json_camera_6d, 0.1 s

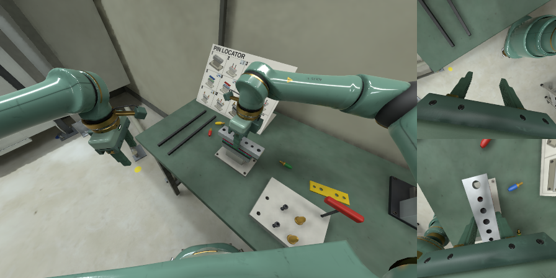R 111 5 484, 1 64 77, 65 -59 48, 40. L -246 42 431, 2 64 76, 11 76 -64, 61. Base. Camera 501, 0 -64 -77
{"right": {"position": [0.111, 0.005, 0.484], "rotation": [-0.758, -0.500, 0.420, 0.653, -0.586, 0.480], "gripper": 0.040}, "left": {"position": [-0.246, 0.042, 0.431], "rotation": [0.994, -0.094, 0.052, 0.105, 0.759, -0.643], "gripper": 0.061}, "base": [0.000, 0.000, 0.000]}

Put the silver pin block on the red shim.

{"right": {"position": [0.111, 0.007, 0.487], "rotation": [-0.758, -0.500, 0.420, 0.653, -0.586, 0.480], "gripper": 0.029}, "left": {"position": [-0.246, 0.042, 0.430], "rotation": [0.994, -0.095, 0.053, 0.107, 0.758, -0.644], "gripper": 0.061}, "base": [0.000, 0.000, 0.000]}
